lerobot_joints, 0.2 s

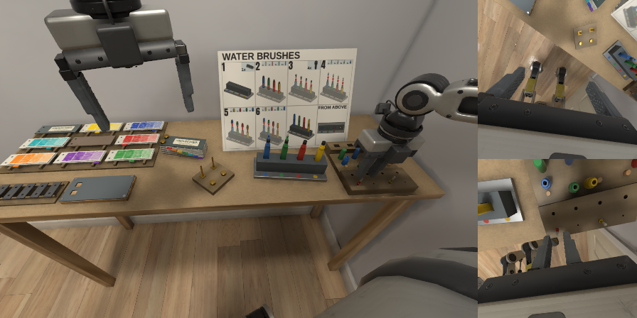R joints 65 104 -78 118 89 -76 36, 281 -461 74, 0 0 -100, -35 -94 0, 22. L joints 109 10 -80 85 107 -104 79, 403 -16 293, 0 0 -100, 0 -100 0, 110. Torso joints 372. Camera 114 -33 448, 65 -29 -71, -41 -91 0
{"right_j1.pos": 65.1, "right_j2.pos": 103.7, "right_j3.pos": -78.3, "right_j4.pos": 118.2, "right_j5.pos": 89.4, "right_j6.pos": -76.2, "right_j7.pos": 35.7, "right_grip.pos": 20, "left_j1.pos": 108.5, "left_j2.pos": 9.7, "left_j3.pos": -79.8, "left_j4.pos": 84.6, "left_j5.pos": 107.5, "left_j6.pos": -104.4, "left_j7.pos": 78.8, "left_grip.pos": 100, "t1.pos": 372.5}

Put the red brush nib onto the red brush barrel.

{"right_j1.pos": 64.4, "right_j2.pos": 103.7, "right_j3.pos": -77.7, "right_j4.pos": 118.2, "right_j5.pos": 89.3, "right_j6.pos": -76.0, "right_j7.pos": 35.8, "right_grip.pos": 20, "left_j1.pos": 108.5, "left_j2.pos": 9.7, "left_j3.pos": -79.8, "left_j4.pos": 84.6, "left_j5.pos": 107.5, "left_j6.pos": -104.4, "left_j7.pos": 78.8, "left_grip.pos": 100, "t1.pos": 372.1}
